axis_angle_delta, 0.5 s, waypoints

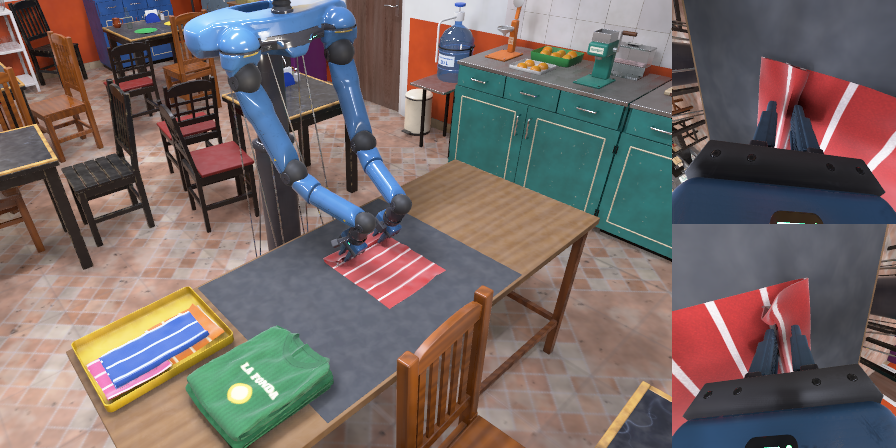R 452 -106 829, -48 0 -88, -88 0 48, 22. L 453 69 829, -49 0 -87, 87 0 -49, 22. Base. Camera 1590 -1090 1981, -64 53 -56, 66 75 -3

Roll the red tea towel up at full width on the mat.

right position: 0.3 0.0 0.6; rotation: -0.19 0.98 -0.01 0.4
left position: 0.2 0.0 0.5; rotation: 0.47 0.53 -0.71 0.1
base: 0.0 0.0 0.0
